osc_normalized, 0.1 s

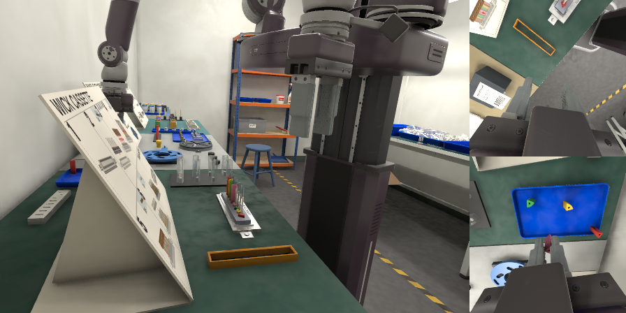R 411 -381 122, 1 0 -100, 97 -25 1, 13. L 267 191 232, 0 0 -100, -100 -8 0, 50. Base. Camera 607 459 284, -58 -78 -24, -81 58 6

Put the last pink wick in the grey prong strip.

[-0.096, 0.087, 0.013, -0.001, 0.007, -0.022, 0.80, 0.000, 0.000, 0.000, 0.000, 0.000, 0.000, -0.07, 0.000, 0.000, 0.000]
